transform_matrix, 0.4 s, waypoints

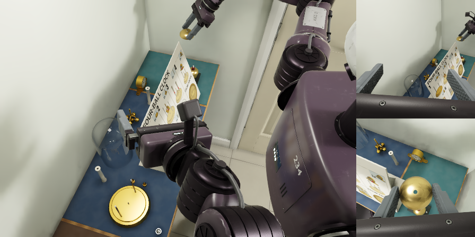R 335 -675 287, 59 16 -79, 25 -97 -1, 56. L 401 -47 593, 42 -83 -36, -90 -34 -27, 110. Base. Camera 347 255 1017, 2 -57 -82, -100 -3 0
right matrix: 0.770 0.250 0.586 0.335 0.195 -0.968 0.157 -0.675 0.607 -0.006 -0.795 0.287; gripper: 0.056
left matrix: -0.106 -0.902 0.419 0.401 -0.439 -0.335 -0.834 -0.047 0.892 -0.272 -0.360 0.593; gripper: 0.110
base: 0.000 0.000 0.000

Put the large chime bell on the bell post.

right matrix: 0.794 0.292 0.534 0.304 0.241 -0.956 0.165 -0.681 0.558 -0.002 -0.830 0.145; gripper: 0.049
left matrix: -0.105 -0.902 0.419 0.401 -0.438 -0.336 -0.834 -0.047 0.893 -0.271 -0.360 0.592
